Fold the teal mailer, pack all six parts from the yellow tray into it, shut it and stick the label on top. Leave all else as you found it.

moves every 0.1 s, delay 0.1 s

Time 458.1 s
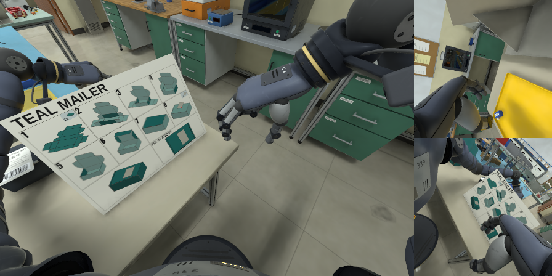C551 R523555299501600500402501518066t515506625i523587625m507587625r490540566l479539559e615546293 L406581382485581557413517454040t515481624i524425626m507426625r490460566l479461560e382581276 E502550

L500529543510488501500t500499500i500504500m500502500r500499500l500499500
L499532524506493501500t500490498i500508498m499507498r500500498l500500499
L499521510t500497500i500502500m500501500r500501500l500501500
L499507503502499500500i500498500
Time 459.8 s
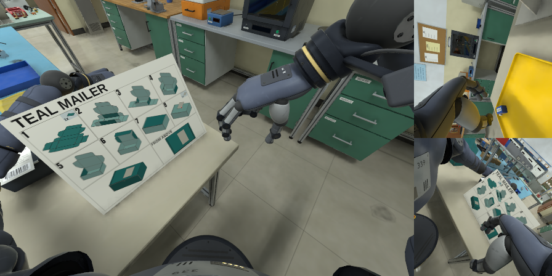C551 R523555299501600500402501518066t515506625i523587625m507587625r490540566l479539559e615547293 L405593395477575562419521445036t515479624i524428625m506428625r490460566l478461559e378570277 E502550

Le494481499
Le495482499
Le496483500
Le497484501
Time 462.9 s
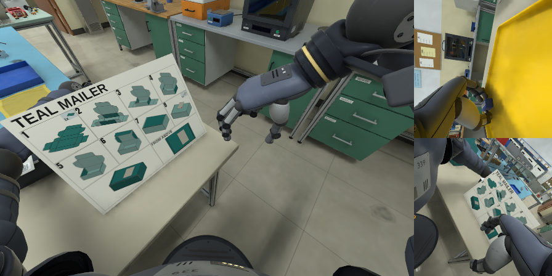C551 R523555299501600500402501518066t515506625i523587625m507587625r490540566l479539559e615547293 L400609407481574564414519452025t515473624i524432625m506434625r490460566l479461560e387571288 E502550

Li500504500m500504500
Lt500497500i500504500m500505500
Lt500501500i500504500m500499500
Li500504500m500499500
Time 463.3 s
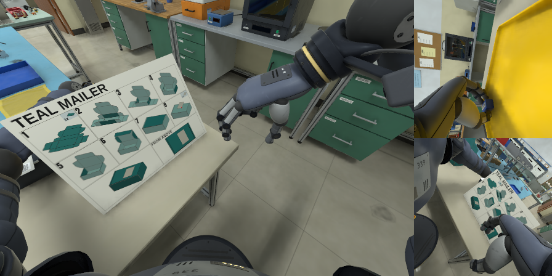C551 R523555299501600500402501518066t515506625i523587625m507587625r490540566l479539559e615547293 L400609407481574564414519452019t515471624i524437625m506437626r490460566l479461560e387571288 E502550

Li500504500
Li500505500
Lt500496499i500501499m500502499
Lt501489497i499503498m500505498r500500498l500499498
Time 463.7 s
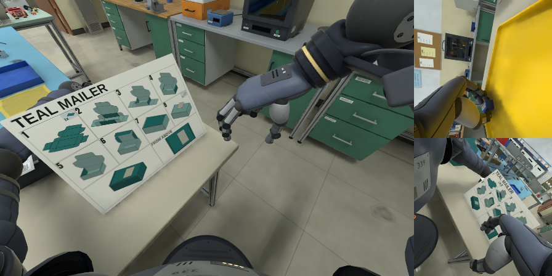C551 R523555299501600500402501518066t515506625i523587625m507587625r490540566l479539559e615547293 L400609407481574564414519452019t515473624i524441626m506436625r490460566l479461560e387571288 E502550

Lt502483495i498505497m499507497r500500497l500500497
Lt502483495i498508497m499507497r500500497l501500497
Lt501485496r500500497l501500497
Lt501491498i499507498m500504499r500500497
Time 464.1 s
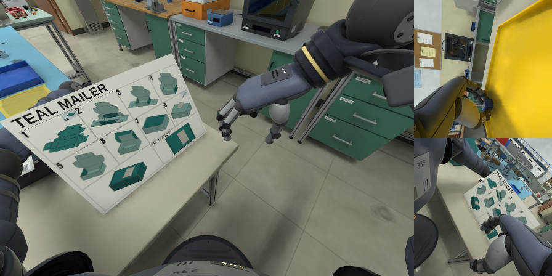C551 R523555299501600500402501518066t515506625i523587625m507587625r490540566l479539559e615547293 L400609407481574564414519452014t515469623i523440625m506439624r490460563l479461557e387571288 E502550

Lr500500497l500500498
Lr500500497l500500498
Ll500500498
Lt500490498r500499497l500499498
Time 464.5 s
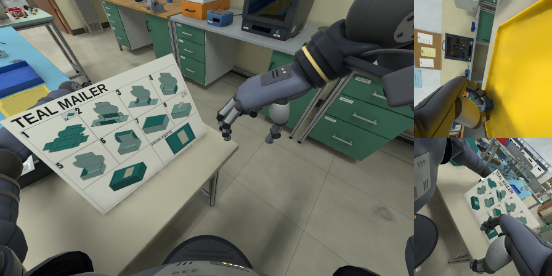C551 R523555299501600500402501518066t515506625i523587625m507587625r490540566l479539559e615547293 L400609407481574564414519452015t515469624i524440625m506439624r490460560l479461554e387571288 E502550

hold
hold
Lt501490497i499506498r499499499l500499499
hold
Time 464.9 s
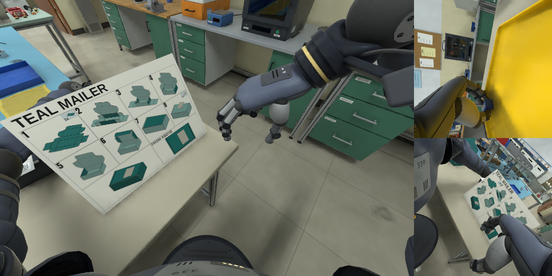C551 R523555299501600500402501518066t515506625i523587625m507587625r490540566l479539559e615547293 L400609407481574564414519452015t515470624i523440625m506439624r490459557l479460552e387571288 E502550

hold
Lr500499499l500499499
hold
hold
L500484500t501491497m500503499r500499500e496489500
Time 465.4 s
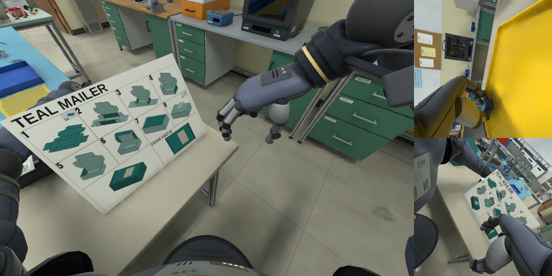C551 R523555299501600500402501518066t515506625i523587625m507587625r490540566l479539559e615547293 L400609407481574564414519452015t515469624i523440625m506439624r490458556l478458551e387571288 E502550

L500467499500501500500t501492498i499505499m500502499e493482500
L500458491499502500500e488478494
L503460480496504500500t500493498
L507467466494506499500i499506498
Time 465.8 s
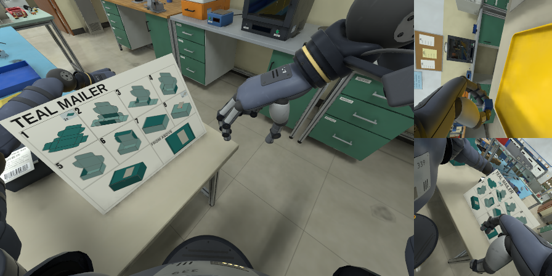C551 R523555299501600500402501518066t515506625i523587625m507587625r490540566l479539559e615547293 L401592402484576562412518455015t514469624i523440626m506439624r490457556l478458550e382562285 E502550

L512477454492508499500t501492498
L513481447490510500500t501491498i499507498m500503499
L513482446490510500500
L513484447490510499500t502490498m500504499
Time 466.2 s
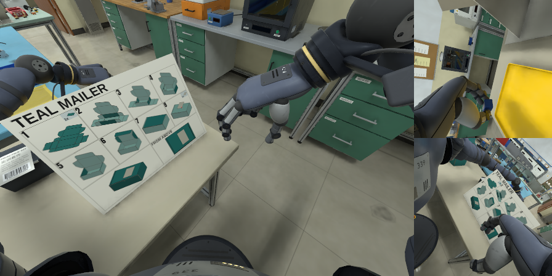C551 R523555299501600500402501518066t515506625i523587625m507587625r490540566l479539559e615547293 L406585382490583555408513464015t514469624i524440626m506439624r490457556l478458550e373557272 E502550

L513486447489511499500i499508498
L513485446489511499500
L513484449490510499500
L509489467
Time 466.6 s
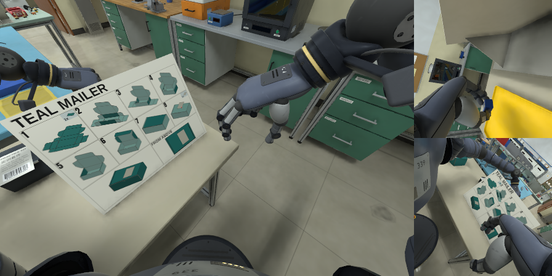C551 R523555299501600500402501518066t515506625i523587625m507587625r490540566l479539559e615547293 L412579359498590543403509476014t514469624i524441626m506439625r490457556l478458550e368552261 E502550

L504496488
hold
L500501501499501500500
hold
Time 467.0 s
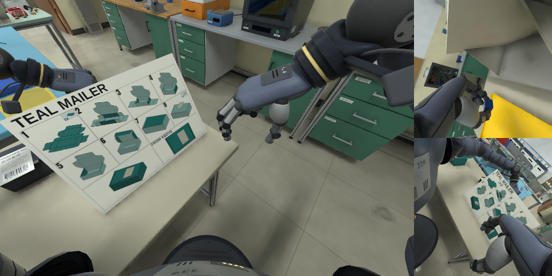C551 R523555299501600500402501518066t515506625i523587625m507587625r490540566l479539559e615547293 L413578355499591541403509478014t514469624i524441626m506439625r490457556l478458550e368552259 E502550

hold
hold
hold
B500500502
B500500509
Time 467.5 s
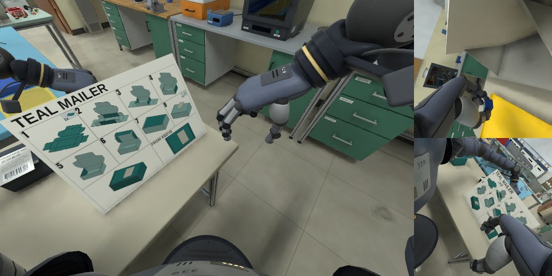C551 R523555299501600500402501518066t515506625i523587625m507587625r490540566l479539559e615547293 L413578355499591541403509478014t514469624i524441626m506439625r490457556l478458550e368552260 E502550

B500500519
B500500529
B500500538
R499500500 B500500547
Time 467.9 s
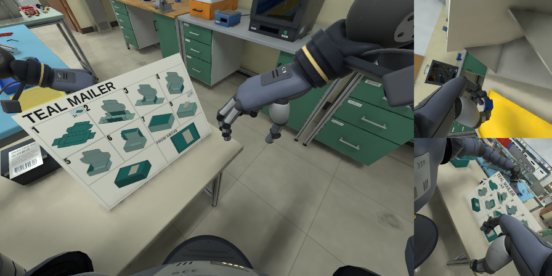C551 R523555299501600500402501518066t515506625i523587625m507587625r490540566l479539559e615547293 L413578356499591541403509478014t514469624i524441626m506439625r490457556l478458550e368552260 E502550

L499499499 B500500555
B500500562
L499500499 B500500568
B500500574
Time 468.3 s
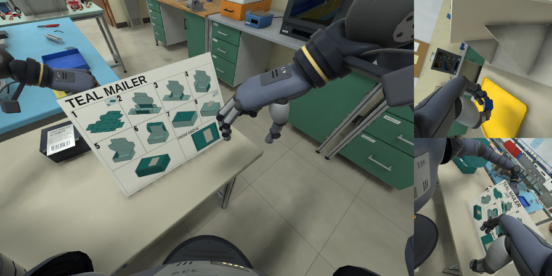C551 R523555299501600500402501518066t515506625i523587625m507587625r490540566l479539559e615547293 L413578355499591541403509478014t514469624i524441626m506439625r490457556l478458550e368552259 E502550

R499500500 L499500500500499500500 B500500578
B500500580
B500500581
B500500581
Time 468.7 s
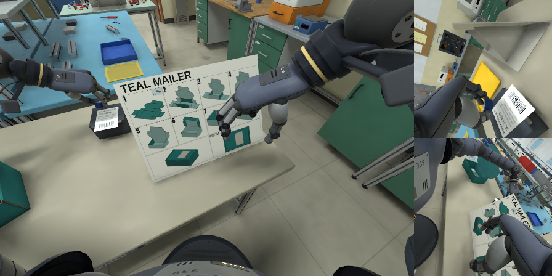C551 R523555299501600500402501518066t515506625i523587625m507587625r490540566l479539559e615547293 L413578355499591541403509478014t514469624i524441626m506439625r490457556l478458550e368552259 E502550

Lt502490497i498508496m500503499 B500500581
B500500579
B500500575
B500500570
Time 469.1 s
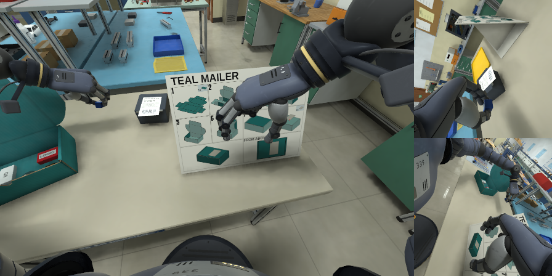C551 R523555299501600500402501518066t515506625i523587625m507587625r490540566l479539559e613547296 L413578355499591541403509478014t514470624i523441625m506439625r490457556l478458550e367552256 E502550

B500500565
B500500558
B500500550
R501500499 L501500500 B500500542
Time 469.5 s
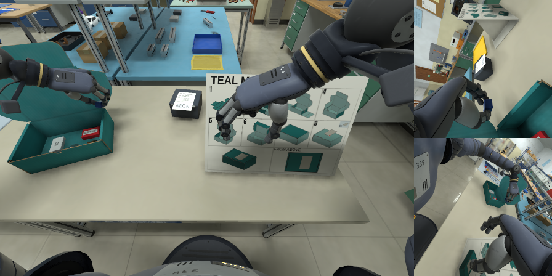C551 R523555299501600500402501518066t515506625i523587625m507587625r490540566l479539559e614547295 L413578355499591541403509478014t514470624i523441625m506439625r490457556l478458550e367552257 E502550

B500500533
L502499500 B500500523
B500500513
R502500500 L502499501500501500500
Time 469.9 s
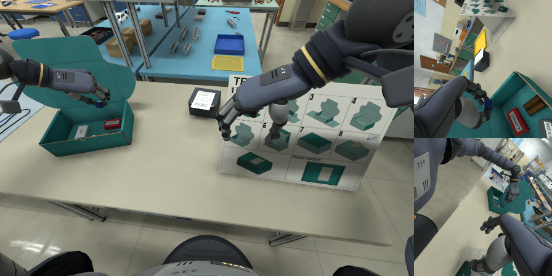C551 R523555299501600500402501518066t515506625i523587625m507587625r490540566l479539559e615547294 L413578355499591541403509478014t514470624i523441625m506439625r490457556l478458550e368552259 E502550

hold
hold
hold
hold
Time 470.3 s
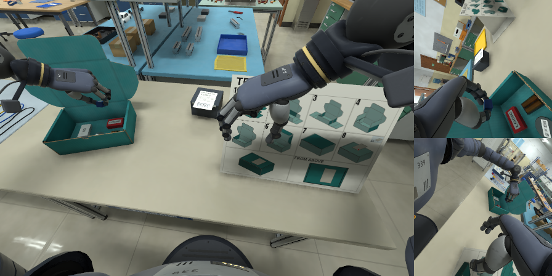C551 R524555299501600500402501518066t515506625i523587625m507587625r490540566l479539559e615547293 L413578356499591541403509478014t514470624i523441625m506439625r490457556l478458550e368552260 E502550

L478507505503500500500
L456515511506500500500
L450523512507500500500
L458529510506500500500
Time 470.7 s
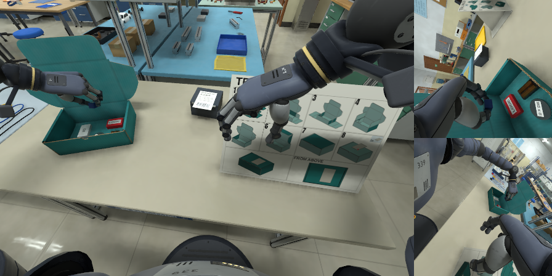C551 R524555299501600500402501518066t515506625i523587625m507587625r490540566l479539559e616547293 L397585360500587548403511479014t514470624i523441625m506439625r490457556l478458550e367553257 E502550

L475536506504500501500
L491541501
L498542499
L499540499
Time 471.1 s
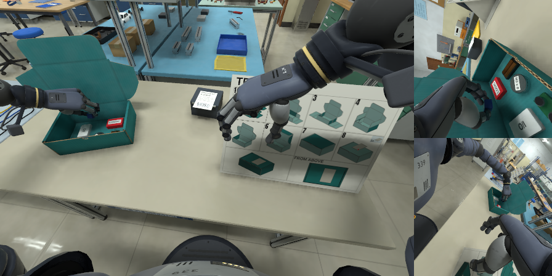C551 R524555299501600500402501518066t515506625i523587625m507587625r490540566l479539559e615547293 L392600361499586550403511480014t514470624i523441625m506439625r490457556l478458550e367555256 E502550

L500531499
L501521499
L500510499
L501506500
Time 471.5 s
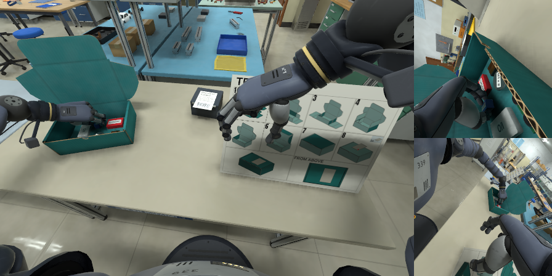C551 R523555299500600500402501518066t515506625i523587625m507587625r490540566l479539559e615547293 L392609361499586551403511480015t515470624i523441625m506440624r490457556l478458550e367558257 E502550

hold
Lt502488497i499507498m500501500
L500500500500500500500
hold
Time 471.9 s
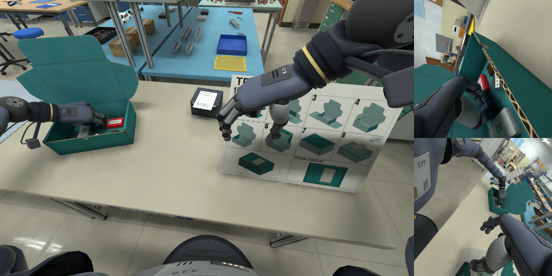C551 R524555299501600500402501518066t515506625i523587625m507587625r490540566l479539559e615547293 L392609361499586551403511480015t515470624i523441625m506439624r490457556l478458550e367558257 E502550

L500501501
hold
L500500500
hold
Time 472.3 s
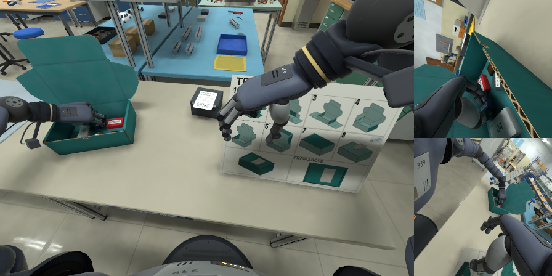C551 R524555299501600500402501518066t515506625i523587625m507587625r490540566l479539559e615547293 L392609361499586551403511480015t515470624i523441625m506439624r490457556l478458550e367558257 E502550

hold
hold
L500500500
hold
Lt501489497
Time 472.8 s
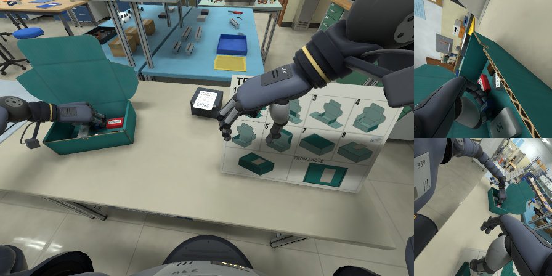C551 R524555299501600500402501518066t515506625i523587625m507587625r490540566l479539559e615547293 L392609361499586551403511480015t515470624i524441625m506439624r490457556l478458550e367557257 E502550

hold
hold
Lt500494499i499504499m500501500
Lt500499500i500501500m500501500
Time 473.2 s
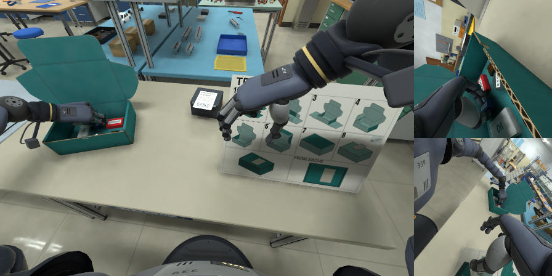C551 R524555299501600500402501518066t515506625i523587625m507587625r490540566l479539559e615547293 L392609361499586551403511480015t515470624i523441625m506439624r490457556l478458550e367557257 E502550

Lt500501500i500499500m500499500
Lt501502500i500497500m500497500
Lt501503500i500496500m500496500
Lt500506500i500492500m500493501r500501502l500501501
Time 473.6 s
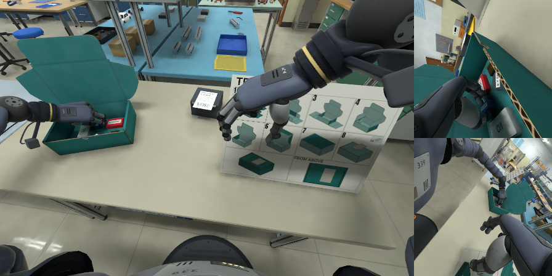C551 R524555299501600500402501518066t515506625i523587625m507587625r490540566l479539559e615547293 L392609361499586551403511480021t515473624i524437625m506436624r490457556l478458550e367557257 E502550

Lt500504500i500493500l500501503
Li500495500r500502506l501502506
Lm500498500r500501504l500501504
Ll500500502
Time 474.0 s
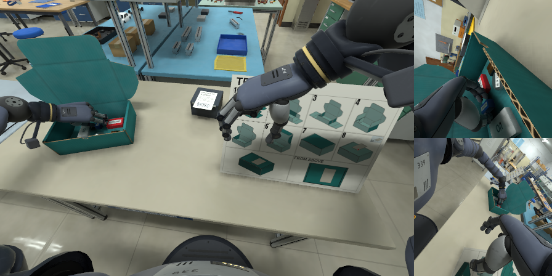C551 R524555299501600500402501518066t515506625i523587625m507587625r490540566l479539559e615547293 L392609361499586551403511480031t515477624i524431625m506431625r490459561l478460555e367557257 E502550

Lr500500502l500500502
hold
L500492500r500500502
L501475501r500500502l501500502
L501459501r500500502
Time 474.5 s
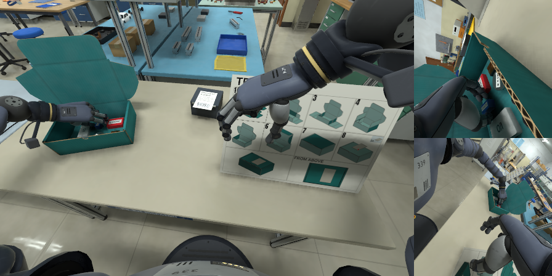C551 R524555299501600500402501518066t515506625i523587625m507587625r490540566l479539559e615547293 L392604361499586551403511480032t515477624i524430625m506430625r490459564l478460558e367557256 E502550

L501452500
L508454497498498499500r500501501l500501501
L524460492495495497500
L541470486493491495500
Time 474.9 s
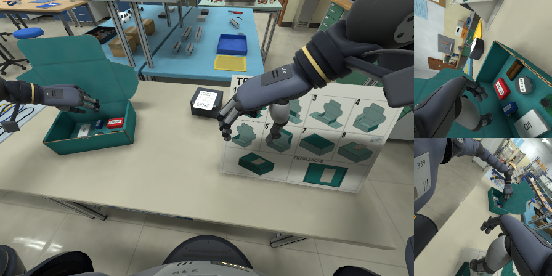C551 R524555299501600500402501518066t515506625i523587625m507587625r490540566l479539559e615547293 L397585359499588548404512476032t515477624i524430625m506430625r490460566l479461560e367553256 E502550

L553482481491489494500
L559490478490488493500
L559493478490487493500
L559493478490487493500
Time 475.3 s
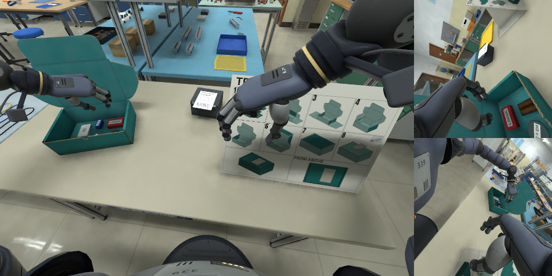C551 R524555299501600500402501518066t515506625i523587625m507587625r490540566l479539559e615547293 L421580350499593536411516457032t515477624i524430625m506430625r490460566l478461560e366552255 E502550

L560493478489487492500
L561493479489487492500e506501523
L559494480489487492500e509502528
L558494480490487492500
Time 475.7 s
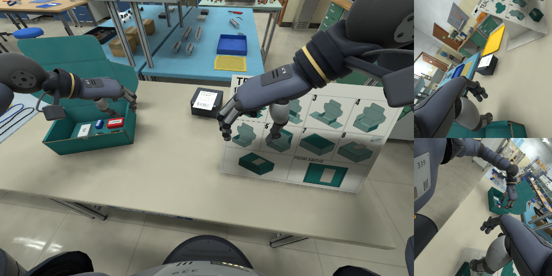C551 R524555299501600500402501518066t515506625i523587625m507587625r490540566l479539559e615546293 L444577342503597523421517441032t515477624i524430625m506430625r490460566l478461560e369553264 E502550

L558495478489487493500
L547495482491489494500
L524497491
L506499497
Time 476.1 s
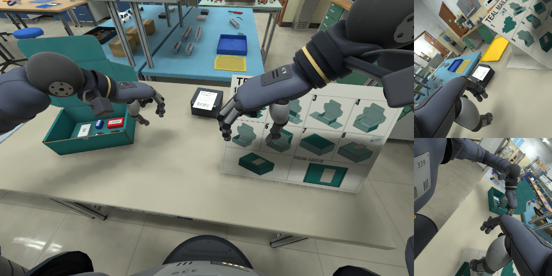C551 R523555299501600500402501518066t515506625i523587625m507587625r490540566l479539559e615547293 L465575334510599511433515427032t515477624i524430625m506430625r490460566l478461560e375555277 E502550

hold
hold
R501499500 L501498501
R501494500e500494500 L501493501e499493500
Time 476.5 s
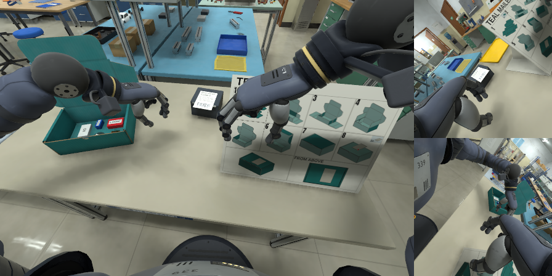C551 R524555299501600500402501518066t515506625i523587625m507587625r490540566l479539559e616547293 L466575333510599511434515427032t515477624i524430625m506430625r490460566l478461560e376555277 E502550

R500486500e500486500 L500486500e500485500
R499479499e499480501 L499479499e500481500
R500475499e498478501 L500475499e501479501
R500476500e499477501 L500476500e500478500
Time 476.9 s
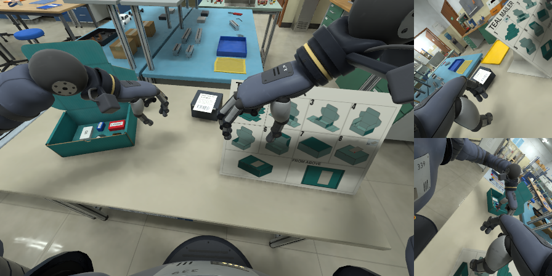C551 R524553299501600500402501518066t515506625i523587625m507587625r490540566l479539559e615545293 L466574334510599511434515427032t515477624i524430625m506430625r490460566l478461560e376553278 E502550

R500477501e500477500 L500477500e500477500
R500481500e500480500 L500481500e500481500
R500480500e500481500 L500480500e500481500
R500479500e500479500 L500480500e500479500
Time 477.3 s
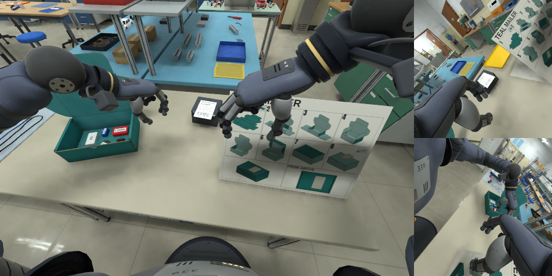C551 R524553299501600500402501518066t515506625i523587625m507587625r490540566l479539559e615544293 L466573334510599511434515427032t515477624i524430625m506430625r490460566l478461560e376553278 E502550

R500481500e500481500 L500481500e500480500
R500483500e500483500 L500483500e500483500
R500484500e500484500 L500484500e500484500
R500485500e501485499 L500485500e500484499
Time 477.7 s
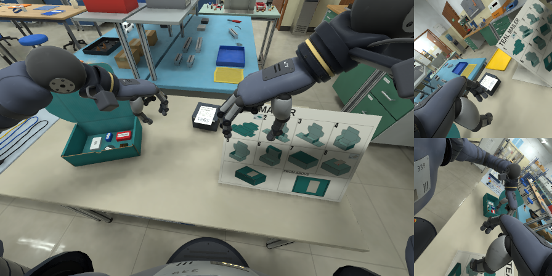C551 R523552299501600500402501518066t515506625i523587625m507587625r490540566l479539559e615544293 L466573334510599511433515427032t515477624i524430625m506430625r490460566l478461560e375553278 E502550

R500490500e502487498 L500490500e499485498
hold
hold
L500500500
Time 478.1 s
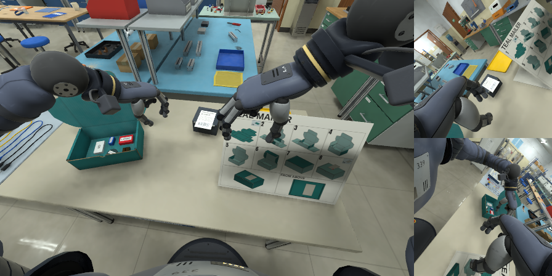C551 R523554299501600500402501518066t515506625i523587625m507587625r490540566l479539559e615546293 L466575334510599511433515427032t515477624i524430625m506430625r490460566l478461560e375554277 E502550

hold
hold
B499500502
B494500509
